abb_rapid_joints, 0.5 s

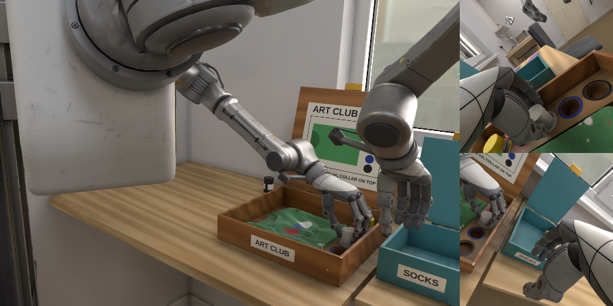R joints 103 41 -116 117 -138 48 -74, 542 -70 177, 0 0 -100, 95 30 0, 49, tips 13 18 134, 25 84 135, 7 83 135, -11 84 131. L joints 54 55 -88 101 65 -5 0, 617 129 58, 13 -28 -95, -42 85 -31, 29, tips 15 -28 134, 25 -72 135, 7 -74 135, -11 -69 132. Torso joints 797. Base. Camera -4 -558 471, 39 89 -25, 92 -40 2
T_ROB_R: MoveAbsJ [103.5,41.5,-116.3,116.8,-137.9,48.3,-74.1], vmax, fine, tool0;
T_ROB_R: g_MoveTo 48.9;
T_ROB_R: Set_thumb [13.3,18.5,134.3];
T_ROB_R: Set_index [24.6,83.8,135.1];
T_ROB_R: Set_middle [6.6,83.4,135.1];
T_ROB_R: Set_ring [-11.2,84.4,131.4];
T_ROB_L: MoveAbsJ [53.8,55.4,-88.2,101.2,65.0,-5.2,0.2], vmax, fine, tool0;
T_ROB_L: g_MoveTo 28.6;
T_ROB_L: Set_thumb [14.9,-28.1,134.0];
T_ROB_L: Set_index [24.9,-71.9,134.9];
T_ROB_L: Set_middle [7.1,-73.9,134.8];
T_ROB_L: Set_ring [-11.2,-68.8,131.6];
Set_torso [796.5];
Set_base [0.0,0.0,0.0];

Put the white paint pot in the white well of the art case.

T_ROB_R: MoveAbsJ [103.5,41.5,-116.3,116.8,-137.9,48.2,-74.1], vmax, fine, tool0;
T_ROB_R: g_MoveTo 49.1;
T_ROB_R: Set_thumb [13.2,18.3,134.3];
T_ROB_R: Set_ring [-11.2,84.2,131.4];
T_ROB_L: MoveAbsJ [53.1,55.2,-87.5,101.1,64.2,-5.8,0.2], vmax, fine, tool0;
T_ROB_L: g_MoveTo 13.8;
T_ROB_L: Set_thumb [13.9,-40.2,130.6];
T_ROB_L: Set_index [24.0,-67.0,133.7];
T_ROB_L: Set_middle [7.1,-69.7,133.8];
T_ROB_L: Set_ring [-11.2,-68.7,131.7];
Set_base [-0.1,0.1,0.0];
